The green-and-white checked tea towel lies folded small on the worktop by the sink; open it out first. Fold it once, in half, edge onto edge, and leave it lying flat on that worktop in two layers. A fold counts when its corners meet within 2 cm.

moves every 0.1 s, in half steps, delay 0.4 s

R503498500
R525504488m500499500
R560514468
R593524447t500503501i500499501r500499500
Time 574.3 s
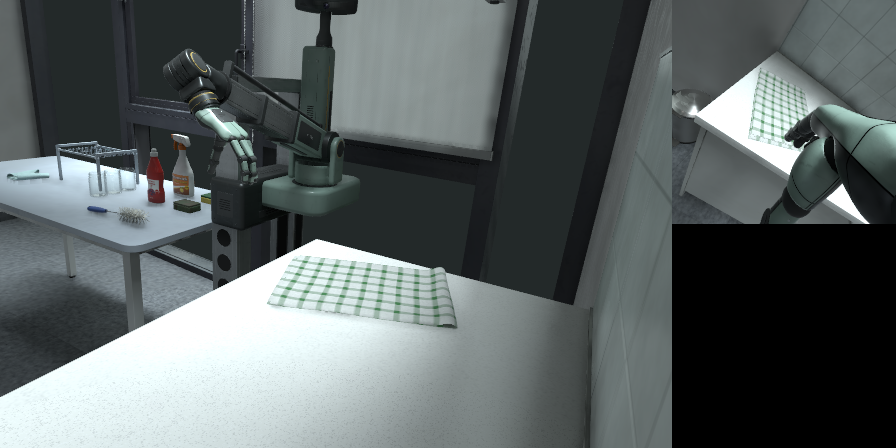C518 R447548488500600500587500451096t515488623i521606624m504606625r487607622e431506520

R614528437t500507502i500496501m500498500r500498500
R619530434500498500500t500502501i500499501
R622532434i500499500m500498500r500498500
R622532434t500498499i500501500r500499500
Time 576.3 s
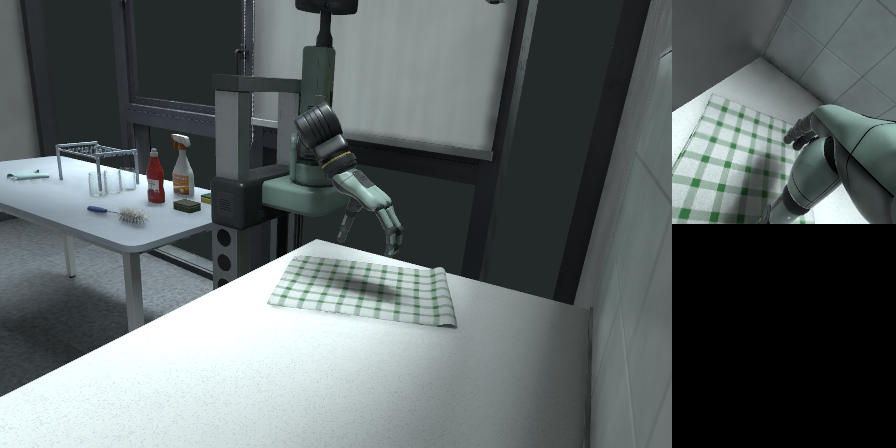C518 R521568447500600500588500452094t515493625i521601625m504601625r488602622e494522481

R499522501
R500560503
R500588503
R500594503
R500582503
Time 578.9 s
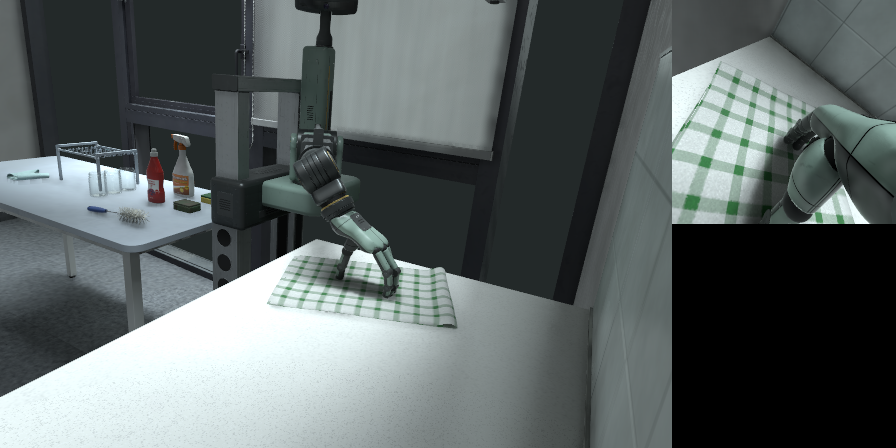C518 R521588447501600499586498450095t514491624i521601625m505601625r488602622e494540483

R518508495501554501500t504504501m498500501
R518508495501554501500
R518508495501554501500t504504502m498501501
R518508495500554500500
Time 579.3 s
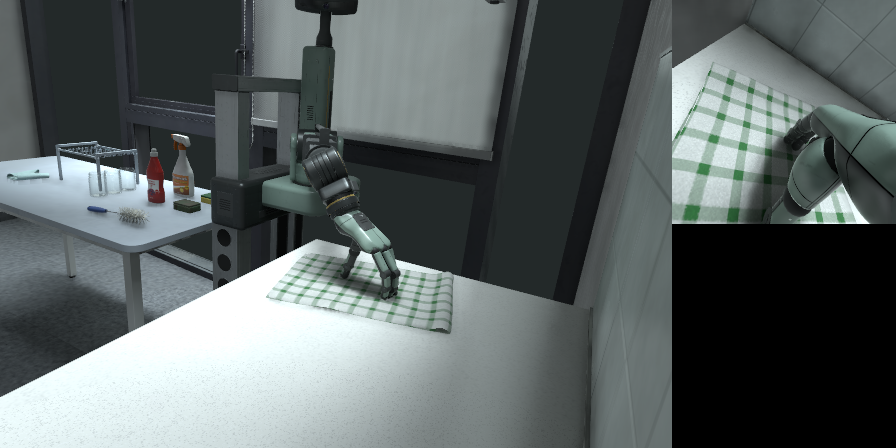C518 R523588447501600499572498431095t513490624i521601625m505600625r488602622e498540488

R517508494500554500500t504503501
R518508495500554500500
R517508494501554501500
R518508495501554501500t504503501m499501500
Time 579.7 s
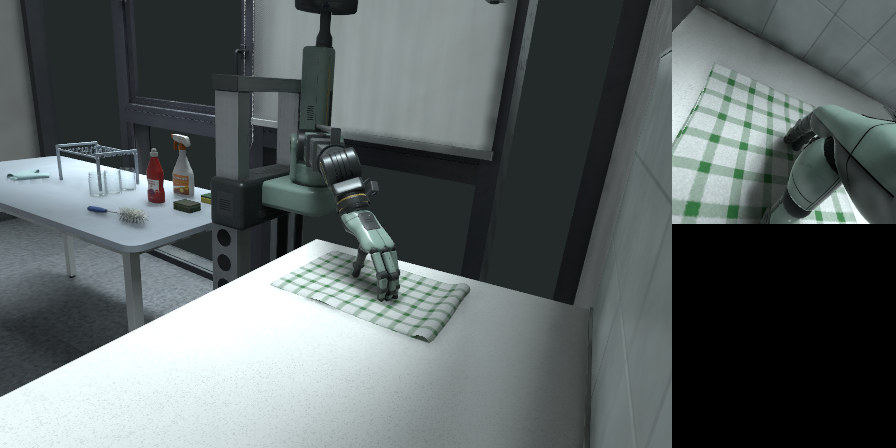C518 R525588446501600499550498414094t514492624i521601625m504601626r488602622e505540493

R517508494501554501500
R518508495500554500500
R518508495500554500500
R517508497500554500500
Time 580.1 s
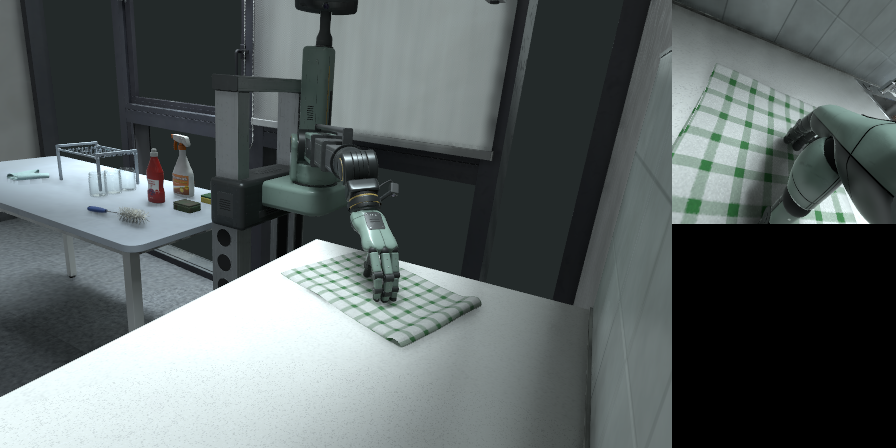C518 R527588446501600499525498403094t515493624i521601625m504601626r488602622e513540496

R518508495501554501500m499499500
R515508495501554501500t504502500
R518508495499554501500
R515508495499554501500t504501501
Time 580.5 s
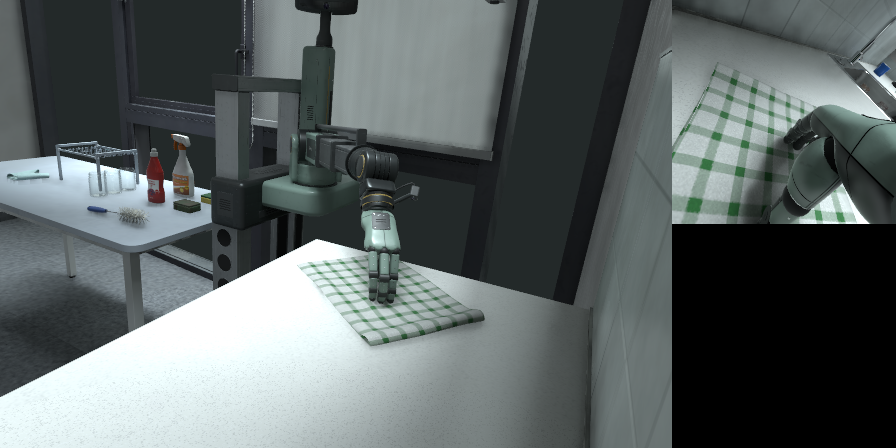C518 R530588445500600499497499400094t515493625i521601625m504602625r488602622e521540497

R518508495499554501500m499498501
R518508495500554500500t504501501
R518508495500554500500
R518508495500554500500
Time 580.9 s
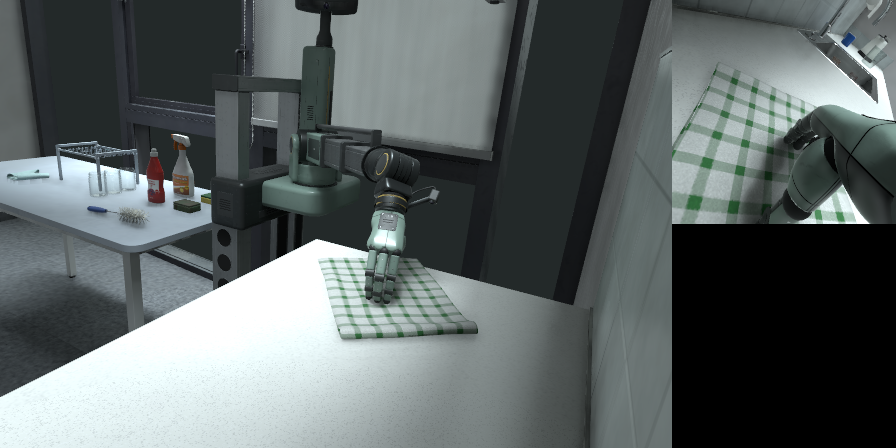C518 R532588444500600499470499405094t515493624i521601625m504602625r488602622e530540496

R518508495501554501500
R518508495501554501500t504501500m500498501
R518508495501556501500
R518508495500556500500
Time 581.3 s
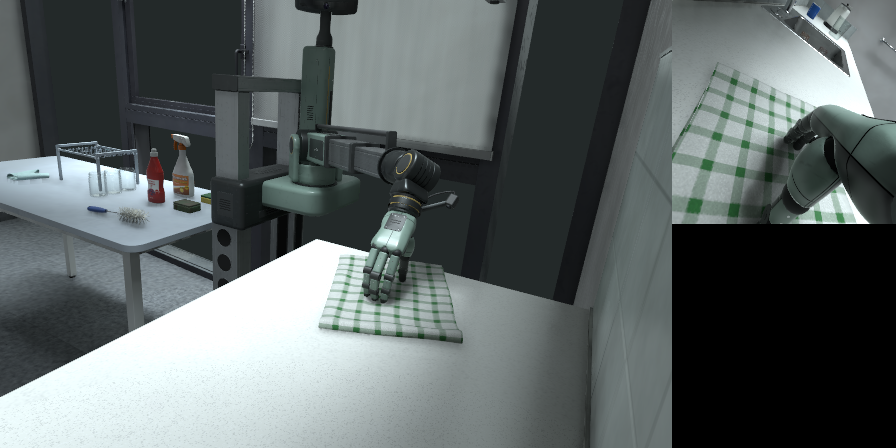C518 R534588444500600499446499416094t515493625i521601625m504602625r488602622e538540493

R518508495500554500500
R520508496500554500500m499497501
R520506496500554500500t502500500
R518508495501554501500m499496500
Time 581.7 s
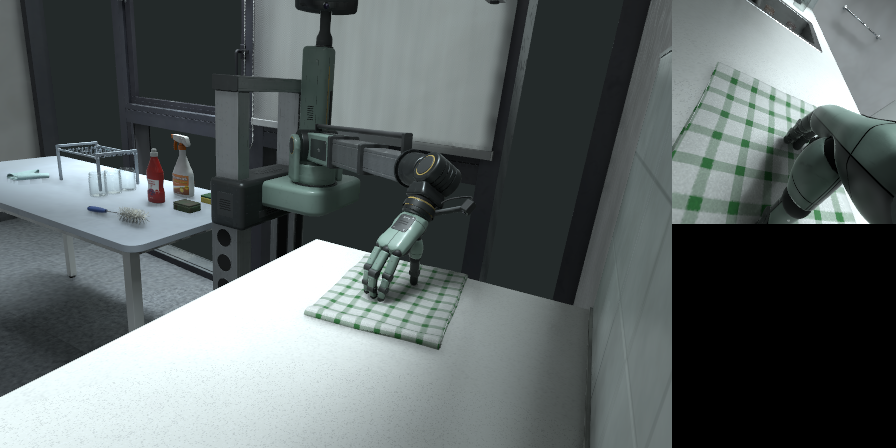C518 R536588443499600499424499435094t516493624i521601625m504602625r488602622e547540487

R518508495501554501500
R518506495501554501500t502499500
R517506497500548500500m500497501
R514506497500534500500
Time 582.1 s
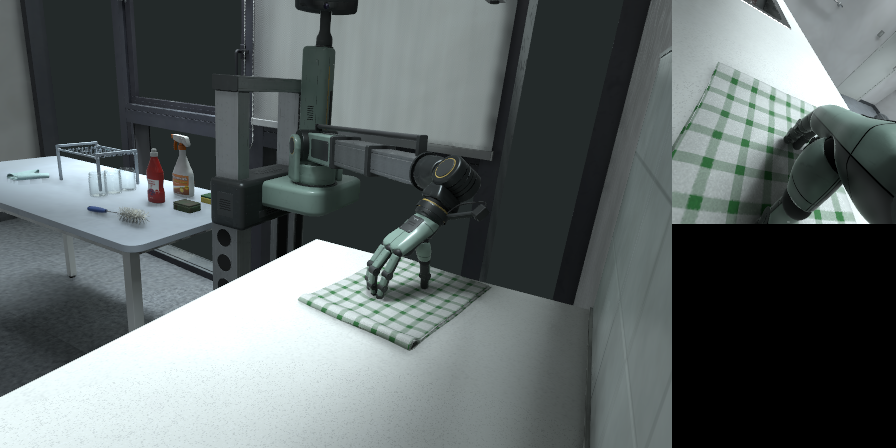C518 R539588442499600499409499458094t516493624i521601625m504602625r488602622e554540481

hold
R506506500t502501501m499498501
hold
hold
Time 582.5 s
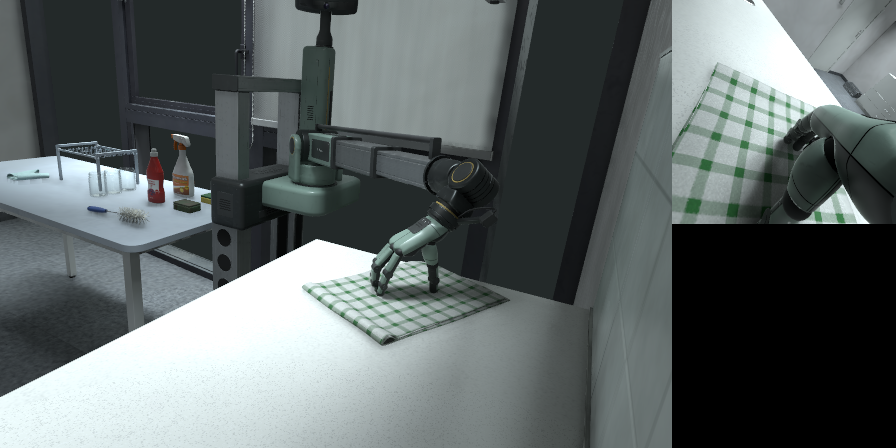C518 R541588442499600499402499482094t515492624i521601625m504600625r488602622e558540474

hold
R500466506m499499500
R505430515500500500500t501501500i500497500m500498500r500498500
R532424536500488500500t500504500i500494500m500496499r500495500
R567444554500474500500t498506500i500493500m501495500r500494500
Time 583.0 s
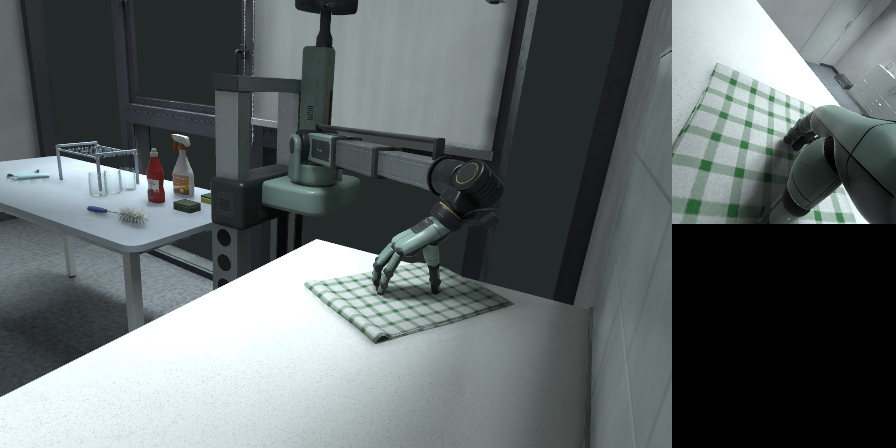C518 R541588442499600500401498485094t515493624i521601625m504600626r488602622e559540473

R597476566501462501500t499508500i500492500m500492500r500492500
R614494565500454503500t499509500i500493500m500491500r500491500
R621504564499450501500t500510500i500492500m500490500r500490500
R620506560499452501500t500510500i500491500m500490500r500490500
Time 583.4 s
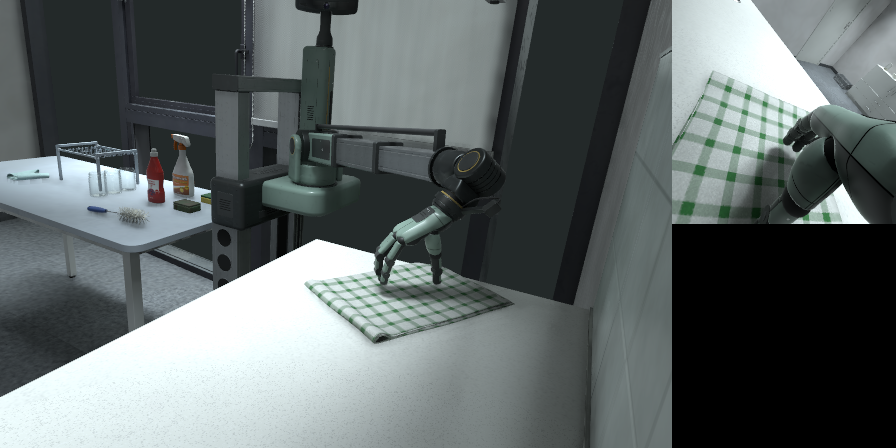C518 R543580444499600500402499482086t516496625i521596625m504597625r488598622e562532478

R589506545500464500500t500510500i500494500m500495500r500494500
Rt500502500i500494500m500495500r500495500
Rt500502500i500495500m500496500r500496500
Rt500502500
